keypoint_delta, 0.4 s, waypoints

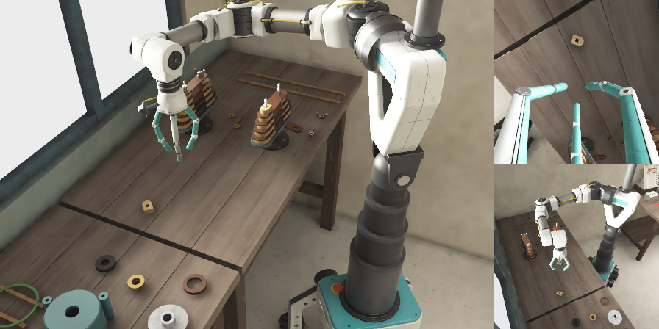R -212 899 1178, 2 100 0, -13 0 99, 46, tips 0 -29 200, 25 15 199, -26 15 199. Base. Camera 1051, -2 63 78, 100 3 0

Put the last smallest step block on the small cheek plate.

R407606425507500507483500491t500500500i500500500m500500500
